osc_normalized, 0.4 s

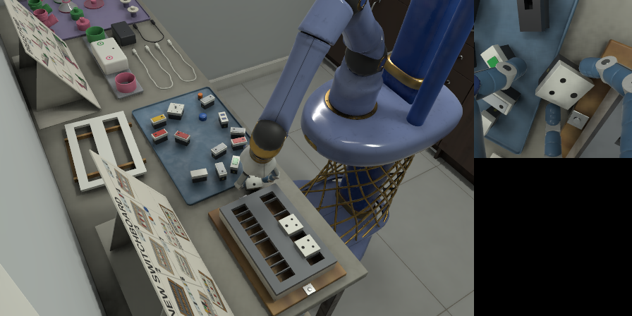R 455 75 44, -9 -32 -94, 18 93 -33, 59, tips 0 -38 147, 33 19 147, -32 19 146. Base. Camera 891 677 927, -36 -57 -74, -87 49 5

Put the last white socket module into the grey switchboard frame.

[0.001, -0.001, -0.003, 0.000, 0.000, 0.000, 0.30, 0.000, 0.032, 0.000, -0.027, -0.020, 0.000, 0.027, -0.014, 0.000, 0.000, 0.000, 0.000]
